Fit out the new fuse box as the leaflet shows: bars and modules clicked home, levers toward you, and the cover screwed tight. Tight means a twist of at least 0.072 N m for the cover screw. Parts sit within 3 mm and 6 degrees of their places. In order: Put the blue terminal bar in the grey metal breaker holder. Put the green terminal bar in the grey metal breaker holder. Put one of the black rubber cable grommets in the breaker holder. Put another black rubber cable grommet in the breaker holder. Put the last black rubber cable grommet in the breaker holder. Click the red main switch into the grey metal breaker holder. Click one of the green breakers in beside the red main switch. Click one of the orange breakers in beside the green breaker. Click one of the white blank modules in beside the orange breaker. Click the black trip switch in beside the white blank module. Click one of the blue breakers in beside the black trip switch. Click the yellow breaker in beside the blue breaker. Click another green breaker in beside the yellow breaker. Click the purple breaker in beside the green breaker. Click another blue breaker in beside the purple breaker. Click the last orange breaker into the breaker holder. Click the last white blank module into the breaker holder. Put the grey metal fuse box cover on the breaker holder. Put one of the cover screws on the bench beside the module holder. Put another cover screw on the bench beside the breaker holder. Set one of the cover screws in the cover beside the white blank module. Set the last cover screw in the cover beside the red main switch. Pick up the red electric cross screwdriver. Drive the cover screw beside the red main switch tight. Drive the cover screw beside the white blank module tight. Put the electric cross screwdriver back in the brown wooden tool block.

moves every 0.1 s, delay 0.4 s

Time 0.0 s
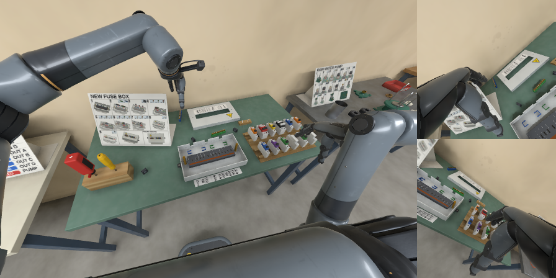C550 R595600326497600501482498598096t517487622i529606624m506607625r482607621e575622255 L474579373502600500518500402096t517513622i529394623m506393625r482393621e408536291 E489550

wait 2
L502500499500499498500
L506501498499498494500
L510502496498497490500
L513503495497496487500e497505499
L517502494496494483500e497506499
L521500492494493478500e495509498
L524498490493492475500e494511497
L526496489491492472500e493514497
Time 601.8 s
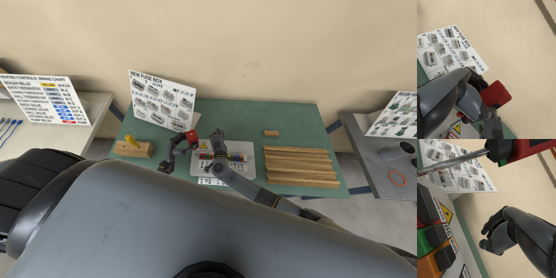C563 R516667338526566571462440570010t517533624i525560624m506560625r487540567e577617238 L482635318589498545545501411036t517483623i526431625m506430625r485430621e387585261 E517563

hold
hold
hold
hold
hold
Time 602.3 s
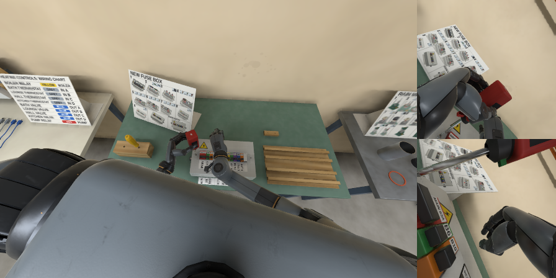C563 R516667338526566571462440570010t517533624i525560624m506560625r487540567e577617238 L482635318589498545545501411036t517483623i526431625m506430625r485430621e387585261 E517563

Lt503459486
hold
hold
hold
hold
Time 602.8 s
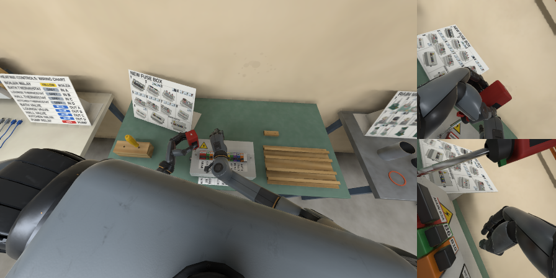C563 R516667338526566571462440570010t517533624i525560624m506560625r487540567e577617238 L482635318589498545545501411036t517483623i526431625m506430625r485430621e387585261 E517563

hold
hold
hold
hold
hold
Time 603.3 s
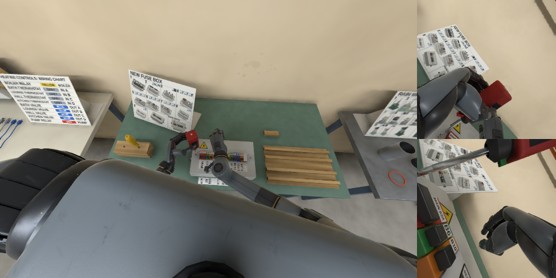C563 R516667338526566571462440570010t517533624i525560624m506560625r487540567e577617238 L482635318589498545545500411036t517483623i526431625m506430625r485430621e387585261 E517563

hold
hold
hold
hold
hold
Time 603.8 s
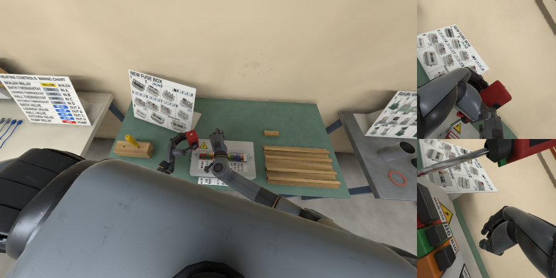C563 R516667338526566571462440570010t517533624i525560624m506560625r487540567e577617238 L482635318589498545545500411036t517483623i526431625m506430625r485430621e387585261 E517563

hold
hold
hold
hold
hold
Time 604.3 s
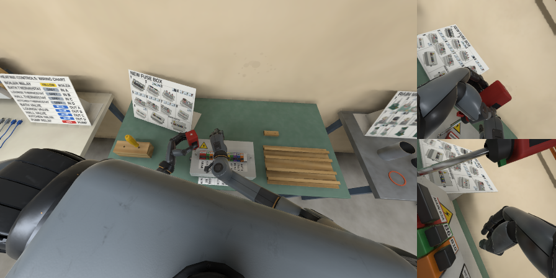C563 R516667338526566571462440570010t517533624i525560624m506560625r487540567e577617238 L482635318589498545545500411036t517483623i526431625m506430625r485430621e387585261 E517563

hold
hold
hold
hold
hold
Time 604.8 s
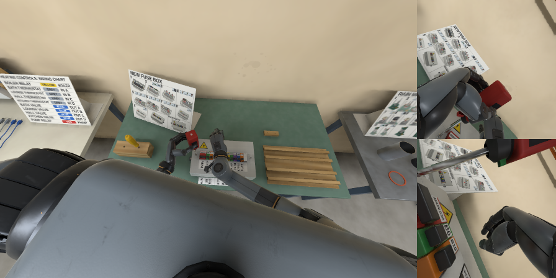C563 R516667338526566571462440570010t517533624i525560624m506560625r487540567e577617238 L482635318589498545545500411036t517483623i526431625m506430625r485430621e387585261 E517563

hold
hold
hold
hold
hold
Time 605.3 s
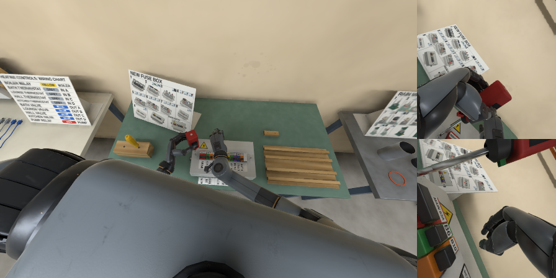C563 R516667338526566571462440570010t517533624i525560624m506560625r487540567e577617238 L482635318589498545545500411036t517483623i526431625m506430625r485430621e387585261 E517563

hold
hold
hold
hold
hold
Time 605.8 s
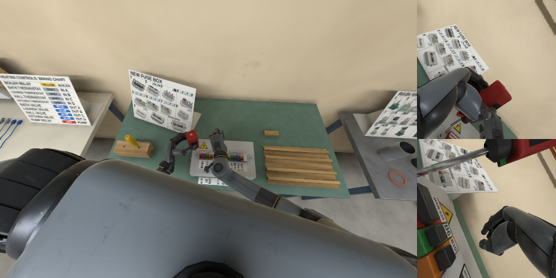C563 R516667338526566571462440570010t517533624i525560624m506560625r487540567e577617238 L482635318589498545545500411036t517483623i526431625m506430625r485430621e387585261 E517563

hold
hold
hold
hold
hold
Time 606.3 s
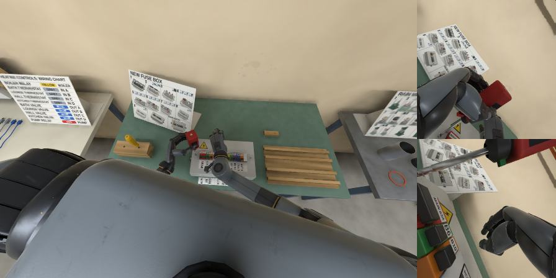C563 R516667338526566571462440570010t517533624i525560624m506560625r487540567e577617238 L482635318589498545545500411036t517483623i526431625m506430625r485430621e387585261 E517563

hold
hold
hold
hold
hold
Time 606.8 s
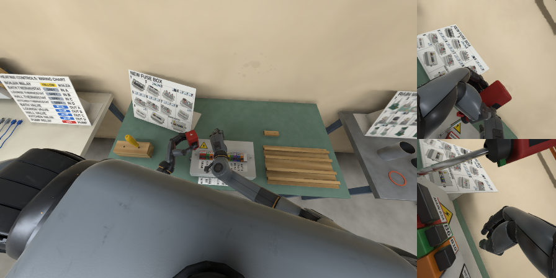C563 R516667338526566571462440570010t517533624i525560624m506560625r487540567e577617238 L482636318589498545545500411036t517483623i526431625m506430625r485430621e387585261 E517563

hold
hold
hold
hold
hold
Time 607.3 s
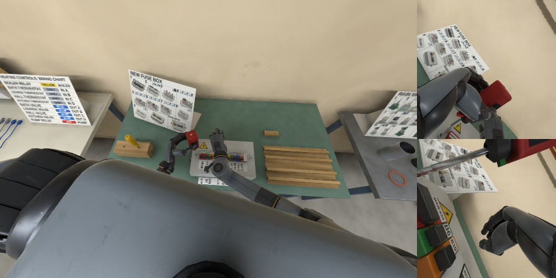C563 R516667338526566571462440570010t517533624i525560624m506560625r487540567e577617238 L482636318589498545545500411036t517483623i526431625m506430625r485430621e387585261 E517563

hold
hold
hold
hold
Lt505459486r499506498
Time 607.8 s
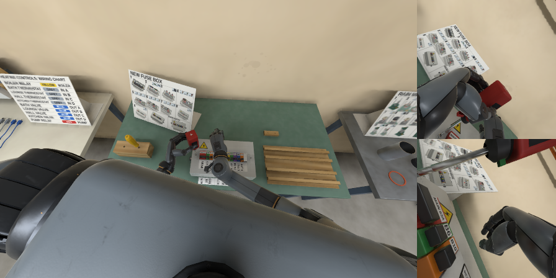C563 R516667338526566571462440570010t517533624i525560624m506560625r487540567e577617238 L482636318589498545545500411036t517483623i526431625m506430625r485430621e387585261 E517563

hold
hold
L500500500r499505499
hold
hold
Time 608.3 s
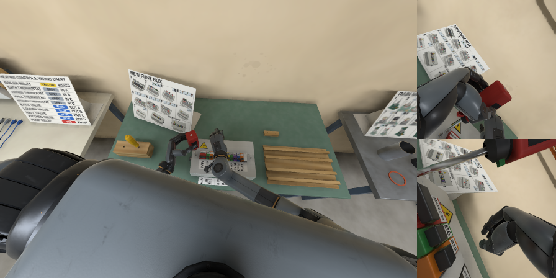C563 R516667338526566571462440570010t517533624i525560624m506560625r487540567e577617237 L482636318589498545545500411036t517483623i526431625m506430625r485430621e387585261 E517563

hold
hold
hold
hold
hold
hold
hold
hold
hold
hold
hold
hold
hold
hold
L500501500
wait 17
L500501500
hold
hold
hold
hold
hold
hold
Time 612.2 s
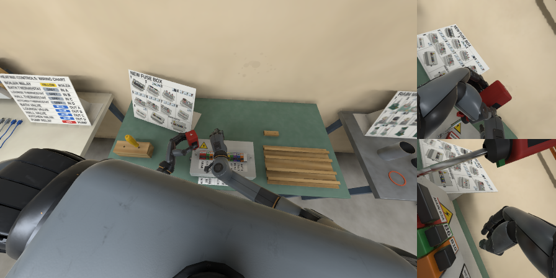C563 R516667338526566571462440570010t517533624i525560624m506560625r487540567e577617238 L482636318589498545545501411036t517482623i526431625m506430625r485430621e387585261 E517563

hold
hold
hold
hold
hold
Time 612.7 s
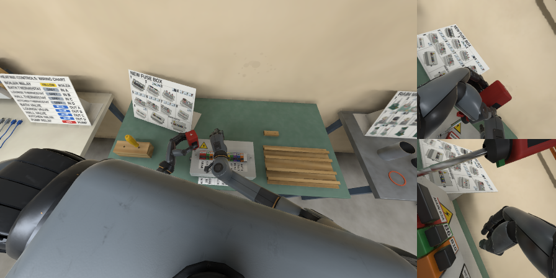C563 R516667338526566571462440570010t517533624i525560624m506560625r487540567e577617238 L482636318589498545545501411036t517482623i526431625m506430625r485430621e387585261 E517563

hold
hold
hold
hold
hold
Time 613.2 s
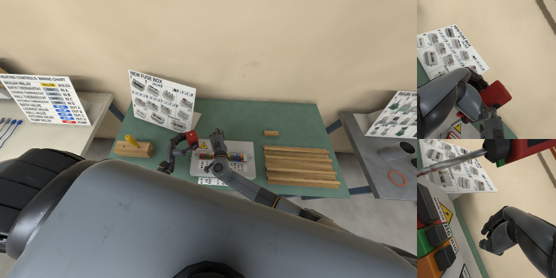C563 R516667338526566571462440570010t517533624i525560624m506560625r487540567e577617238 L482636318589498545545500411036t517482623i526431625m506430625r485430621e387585261 E517563

hold
hold
hold
Li499521493r499505499
Li499521493r499505499
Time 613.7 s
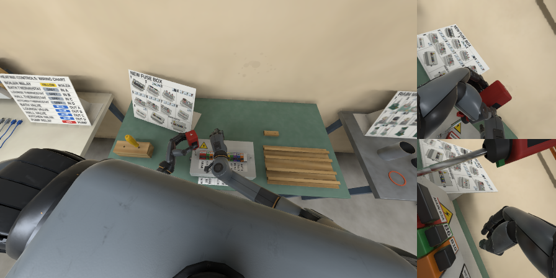C563 R516667338526566571462440570010t517533624i525560624m506560625r487540567e577617238 L482636318589498545545500411036t517482623i526431625m506430625r485430621e387585261 E517563

Li499521493r499505499
Li499521493r499505499
Li499521493r499505499
Li499521493r499505499
Li499521493r499505499
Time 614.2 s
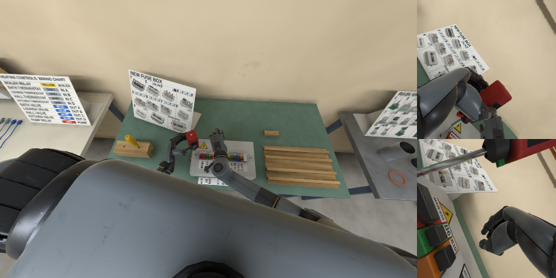C563 R516667338526566571462440570010t517533624i525560624m506560625r487540567e577617238 L482636318589498545545500411036t517482623i526431625m506430625r485430621e387585261 E517563

Li499521493r499505499
Li499521493r499505499
Li499521493r499505499
Li499521493r499505499
Li499521493r499505499
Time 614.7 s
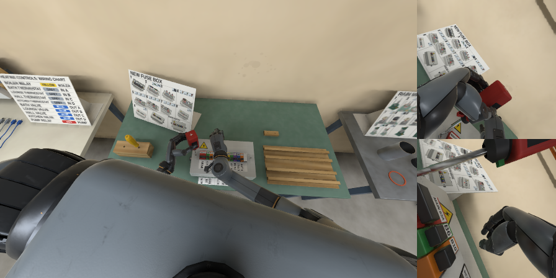C563 R516667338526566571462440570010t517533624i525560624m506560625r487540567e577617238 L482636318589498545545500411036t517482623i526431625m506430625r485430621e387585261 E517563

Li499521493r499505499
Li499521493r499505499
Li499521493r499505499
Li499521493r499505499
Li499521493r499505499
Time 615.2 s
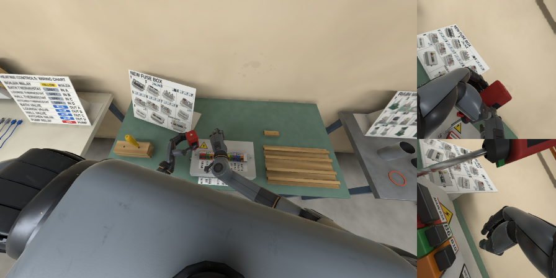C563 R516667338526566571462440570010t517533624i525560624m506560625r487540567e577617238 L482636318589498545545500411036t517482623i526431625m506430625r485430621e387585261 E517563

Li499521493r499505499
Li499521493r499505499
Li499521493r499505499
Li499521493r499505499
Li499521493r499505499
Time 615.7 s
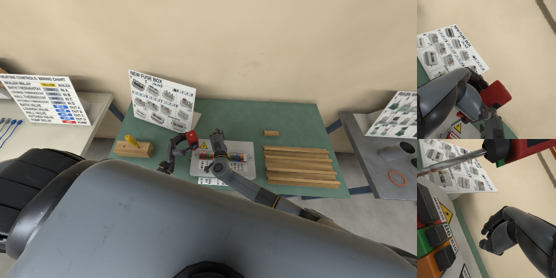C563 R516667338526566571462440570010t517533624i525560624m506560625r487540567e577617238 L482636318589498545545500411036t517482623i526431625m506430625r485430621e387585261 E517563

Li499521493r499505499
Li499521493r499505499
Li499521493r499505499
Li499521493r499505499
Li499521493r499505499
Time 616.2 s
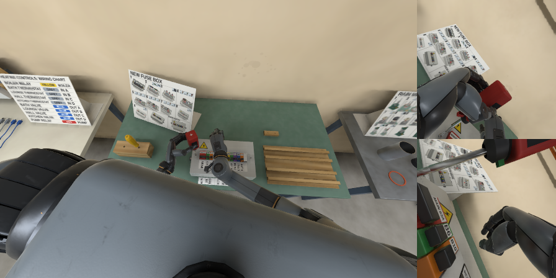C563 R516667338526566571462440570010t517533624i525560624m506560625r487540567e577617238 L482636318589498545545500411036t517482623i526431625m506430625r485430621e387585261 E517563

Li499521493r499505499
Li499521493r499505499
Li499521493r499505499
Li499521493r499505499
L500501500i499521493r499505499
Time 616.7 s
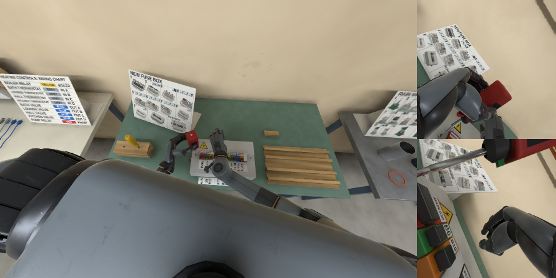C563 R516667338526566571462440570010t517533624i525560624m506560625r487540567e577617238 L482636318589498545545500411036t517482623i526431625m506430625r485430621e387585261 E517563

Li499521493r499505499
Li499521493r499505499
Li499521493r499505499
Li499521493r499505499
Li499521493r499505499
Li499521493r499505499
Li499521493r499505499
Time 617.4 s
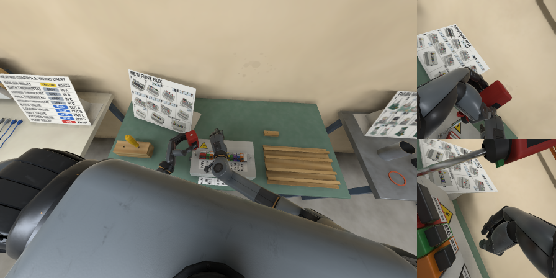C563 R516667338526566571462440570010t517533624i525560624m506560625r487540567e577617238 L482636318589498545545501411036t517482623i526431625m506430625r485430621e387585261 E517563

Li499521493r499505499
Li499521493r499505499
Li499521493r499505499
Li499521493r499505499
Li499521493r499505499
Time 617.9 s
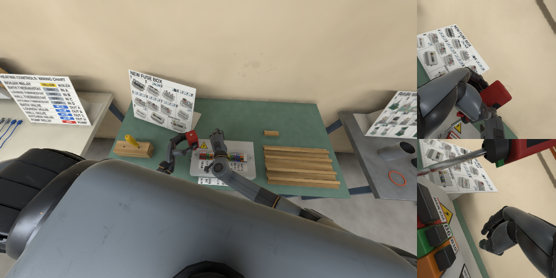C563 R516667338526566571462440570010t517533624i525560624m506560625r487540567e577617238 L482636318589498545545501411036t517482623i526431625m506430625r485430621e387585261 E517563

Li499521493r499505499
Li499521493r499505499
Li499521493r499505499
Li499521493r499505499
Li499521493r499505499
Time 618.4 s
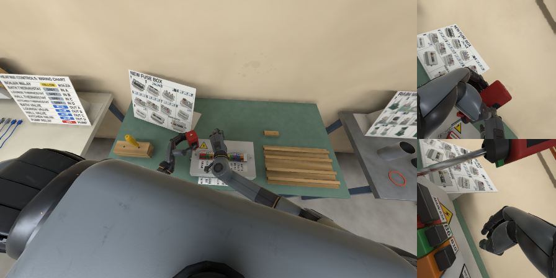C563 R516667338526566571462440570010t517533624i525560624m506560625r487540567e577617238 L482636318589498545545500411036t517482623i526431625m506430625r485430621e387585261 E517563

Li499521493r499505499
Li499521493r499505499
Li499521493r499505499
L500501500i499521493r499505499
Lt504460486i499521493r499505499
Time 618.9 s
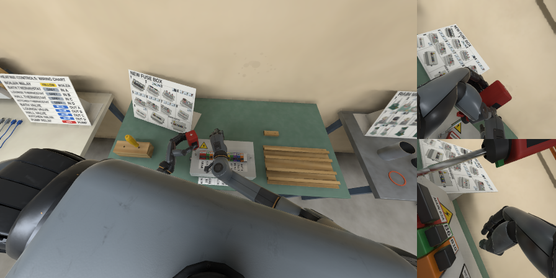C563 R516667338526566571462440570010t517533624i525560624m506560625r487540567e577617238 L482636318589498545545500411036t517482623i526431625m506430625r485430621e387585261 E517563

Li499521493r499505499
Li499521493r499505499
Li499521493r499505499
Li499521493r499505499
Li499521493r499505499
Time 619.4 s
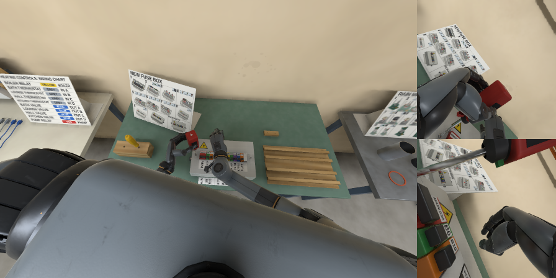C563 R516667338526566571462440570010t517533624i525560624m506560625r487540567e577617238 L482636318589498545545500411036t517483623i526431625m506430625r485430621e387585261 E517563

Li499521493r499505499
Li499521493r499505499
Li499521493r499505499
Li499521493r499505499
L501501500i499521493r499505499
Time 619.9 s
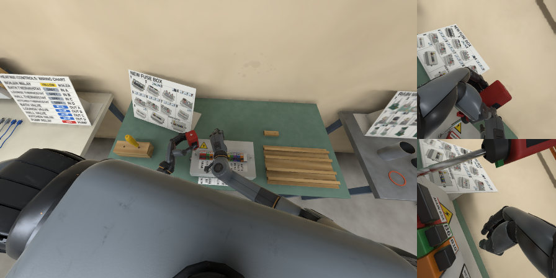C563 R516667338526566571462440570010t517533624i525560624m506560625r487540567e577617238 L482636318589498545545500411036t517482623i526431625m506430625r485430621e387585261 E517563

Li499521493r499505499
L500502500i499521493r499505499
Li499521493r499505499
Li499521493r499505499
Li499521493r499505499
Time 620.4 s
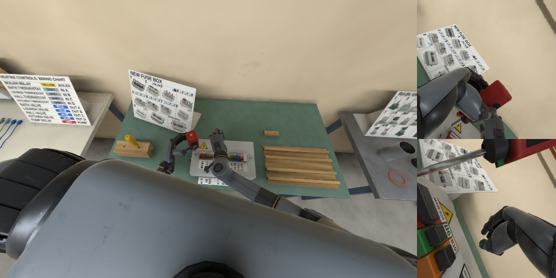C563 R516667338526566571462440570010t517533624i525560624m506560625r487540567e577617238 L482636318589498545545500411036t517482623i526431625m506430625r485430621e387585261 E517563

Li499521493r499505499
Li499521493r499505499
Li499521493r499505499
Li499521493r499505499
Li499521493r499505499
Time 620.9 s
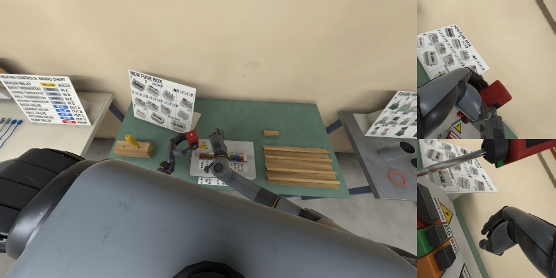C563 R516667338526566571462440570010t517533624i525560624m506560625r487540567e577617238 L482636318589498545545501411036t517482623i526430625m506430625r485430621e387585261 E517563

Li499521493r499505499
Li499521493r499505499
Lt503459486i499521493r499505499
Li499521493r499505499
Li499521493r499505499
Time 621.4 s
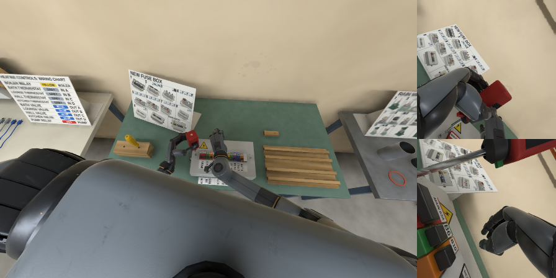C563 R516667338526566571462440570010t517533624i525560624m506560625r487540567e577617238 L482636318589498546546501411036t517483623i526431624m506430625r485430621e387586261 E517563

Li499521493r499505499
Li499521493r499505499
Li499521493r499504499
Li499521493r499504499
Li499521493r499505499
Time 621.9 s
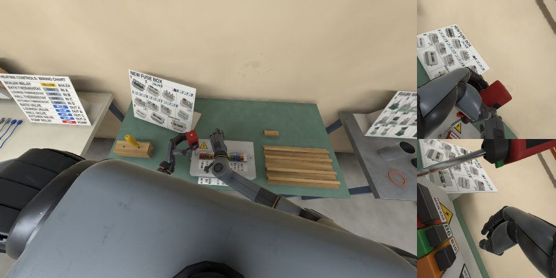C563 R516667338526566571462440570010t517533624i525560624m506560625r487540567e577617238 L482636318589498546546501411036t517483624i526431624m506431625r485431621e387586261 E517563

Li499521493r499505499
Li499521493r499505499
Li499521493r499504499
Li499521493r499504499
Li499521493r499504499
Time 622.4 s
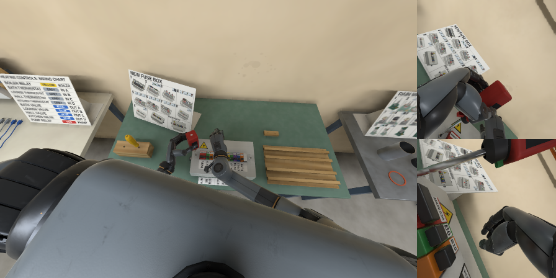C563 R516667338526566571462440570010t517533624i525560624m506560625r487540567e577617238 L482636318589498545546501411036t517483624i526431624m506431625r485431621e387585261 E517563

Li499521493r499504499
Li499521493r499504499
Li499521493r499504499
Li499521493r499504499
Li499521493r499504499
